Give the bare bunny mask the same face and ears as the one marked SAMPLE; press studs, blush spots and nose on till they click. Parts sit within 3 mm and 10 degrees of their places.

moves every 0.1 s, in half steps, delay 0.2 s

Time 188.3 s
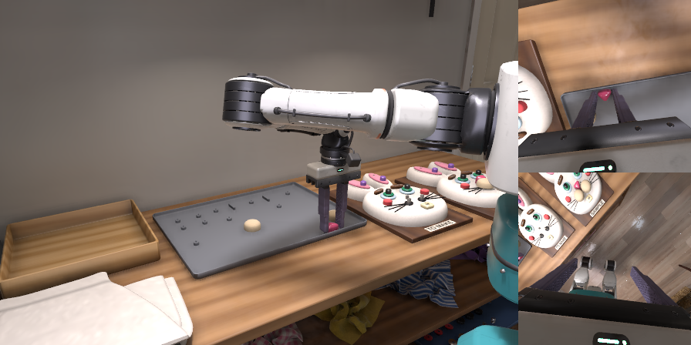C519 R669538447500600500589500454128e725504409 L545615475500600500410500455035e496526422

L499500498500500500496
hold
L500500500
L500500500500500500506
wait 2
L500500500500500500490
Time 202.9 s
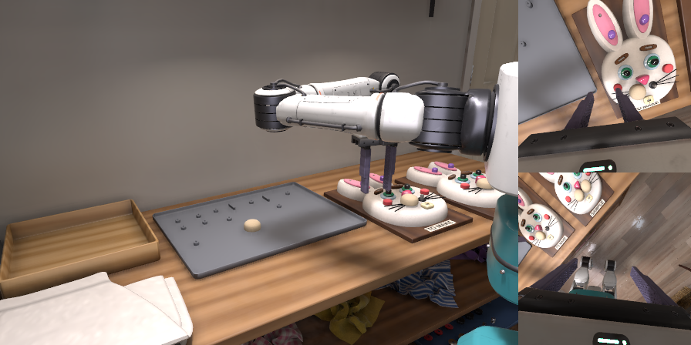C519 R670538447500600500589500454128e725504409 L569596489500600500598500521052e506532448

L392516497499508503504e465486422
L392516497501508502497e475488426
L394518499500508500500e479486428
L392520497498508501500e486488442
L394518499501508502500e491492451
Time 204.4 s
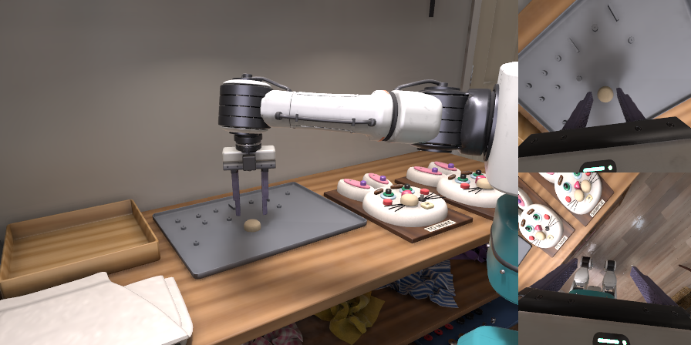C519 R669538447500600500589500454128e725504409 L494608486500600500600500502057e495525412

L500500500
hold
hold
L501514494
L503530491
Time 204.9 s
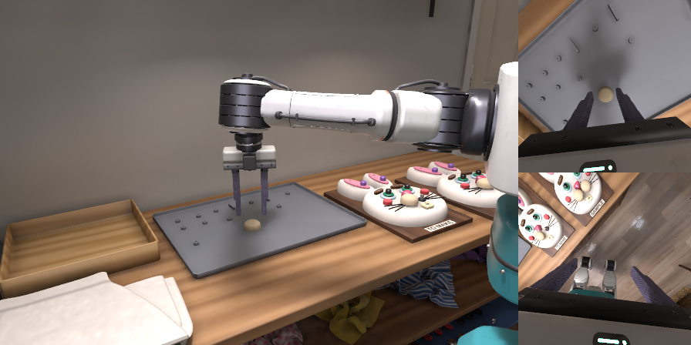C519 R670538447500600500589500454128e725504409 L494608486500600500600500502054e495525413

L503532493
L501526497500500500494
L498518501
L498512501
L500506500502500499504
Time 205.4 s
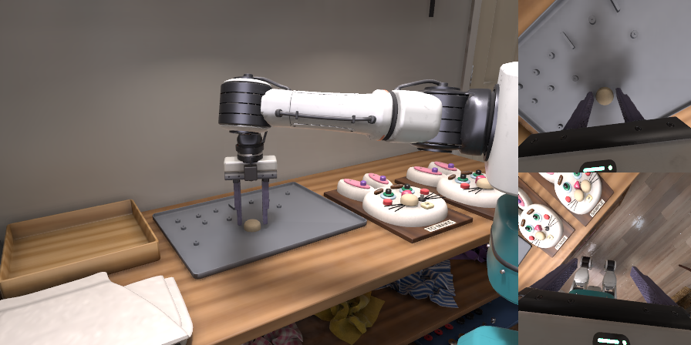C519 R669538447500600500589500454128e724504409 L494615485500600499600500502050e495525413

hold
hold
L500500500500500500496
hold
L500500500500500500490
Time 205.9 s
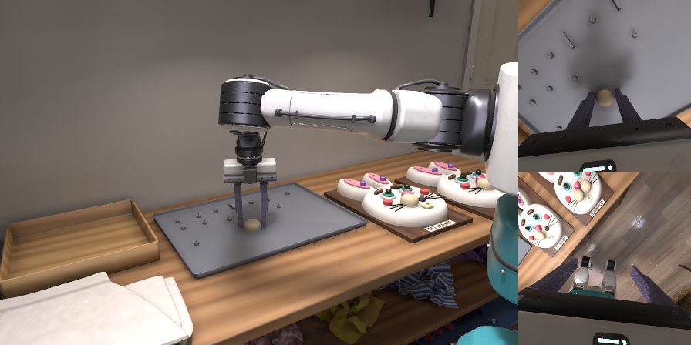C519 R669538447500600500589500454128e724504409 L494616485500600500600500502044e495525413

hold
hold
hold
L503470501
L510442501500504500500e499496488
L543440503498516501500e500498493
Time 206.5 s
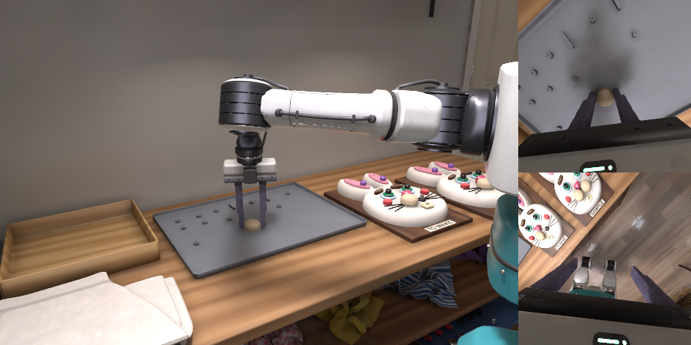C519 R669538447500600500589500454128e724504409 L495611485500600500600500502044e495525412

L578454506498526501500e500504507
L600470510500530500500
L608480510499530498500
L609486509499530498500
L609484509499530498500
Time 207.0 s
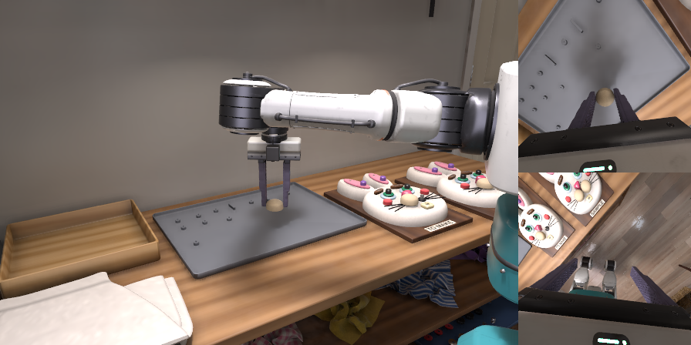C519 R669538447500600500589500454128e725504409 L515602487499600500598501480044e495525415

L609484509499530498500
L609484509499530498500
L609486509500530500500
L609486509500530500500
L609488509499530498500
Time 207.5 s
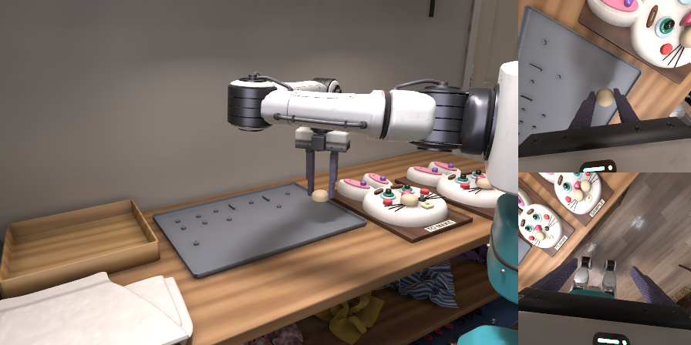C519 R669538447500600500589500454128e725504409 L546597490499600500588501452044e498528432

L609490509499530498500
L609496509501530497500
L610500511502530499500
L609504509500530500500
L610504511500530500500e577512581
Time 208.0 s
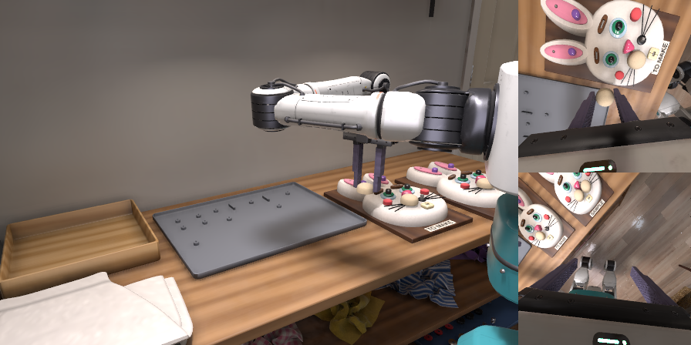C519 R669538447500600500589500454128e725504409 L576595492500600500570500429044e511534456

L610504511501530497500
L608502510501528497500
L591504507502524499500
L571502506502520499500
L540500502
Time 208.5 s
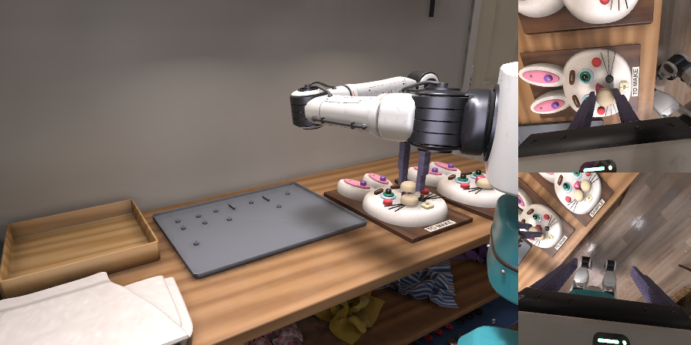C519 R670538447500600500589500454128e724504409 L605596495499600500549500413044e534537475

hold
hold
hold
hold
hold
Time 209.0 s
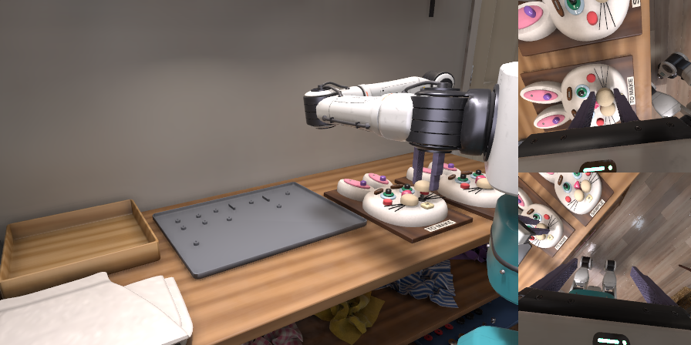C519 R670538447500600500589500454128e724504409 L610596495500600500545500411044e538538477

L500512500
L500522500
L500522500500502500500
L500516500
L500514500
L500512500
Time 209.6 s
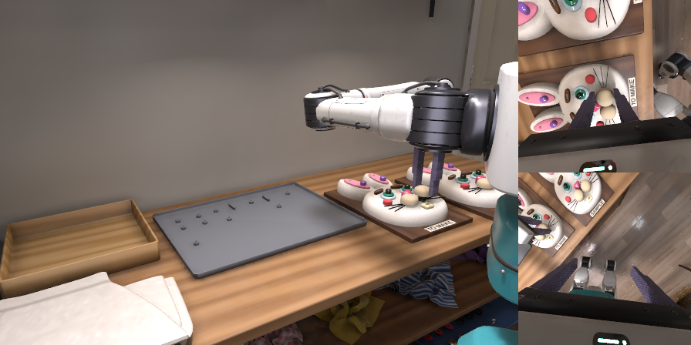C519 R670538447500600500589500454128e724504409 L610601495500600500544500410044e538539477

L500512500
L500512500
L500508500
hold
hold
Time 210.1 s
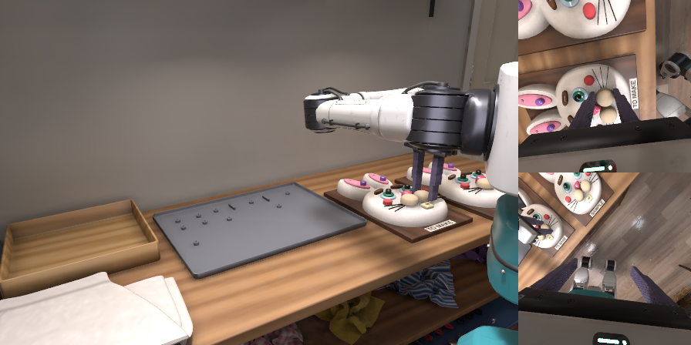C519 R669538447500600500589500454128e724504409 L610604495500600500544500410044e538540476

L500502500500500500514
L500502500500500500509
hold
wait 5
L500480500
L500458500
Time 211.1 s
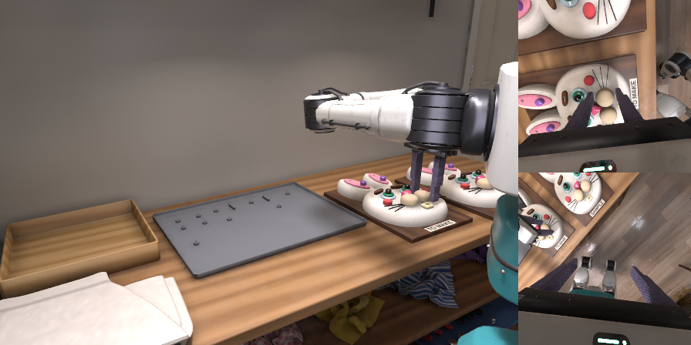C519 R670538447500600500589500454128e724504409 L610604495500600500544500410053e538541476

L502438496
L505428489500500500519
L513426477
L519434463498500501530
L519448463
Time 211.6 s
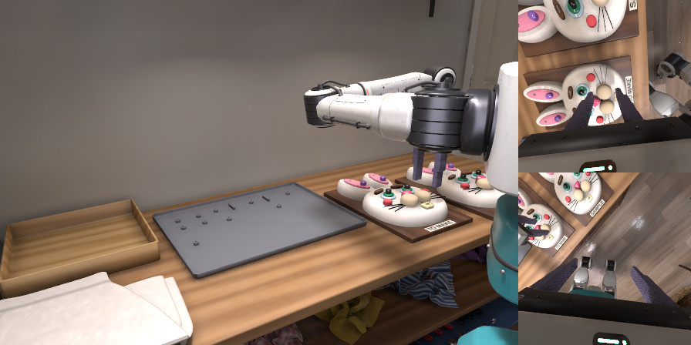C519 R669538447500600500589500454128e724504409 L611589494500600500544500410053e539535478

L515464471
L508482483
hold
L500500500500500500500
hold
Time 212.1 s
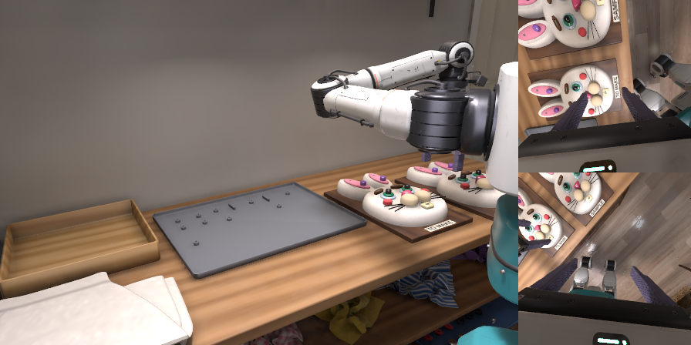C519 R670538447500600500589500454128e724504409 L615579487500600500544500410083e543532479

hold
hold
hold
hold
hold
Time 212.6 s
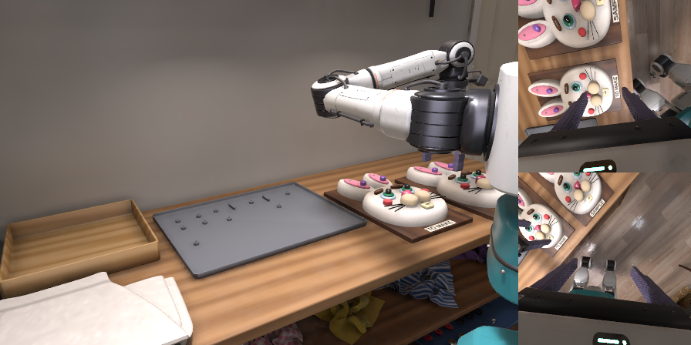C519 R669538447500600500589500454128e724504409 L615579487500600500544500410083e543532479

hold
hold
hold
hold
hold
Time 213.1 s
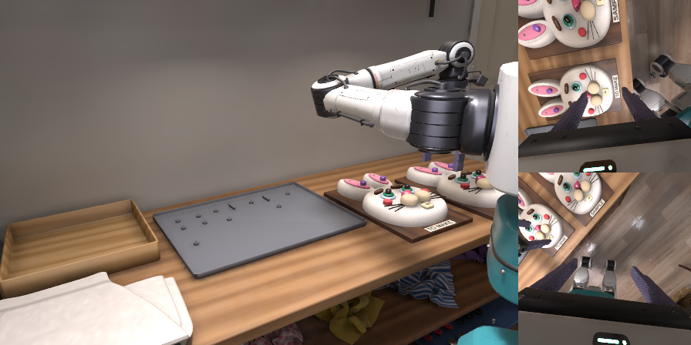C519 R669538447500600500589500454128e724504409 L615579487500600500544500410083e543532479

done
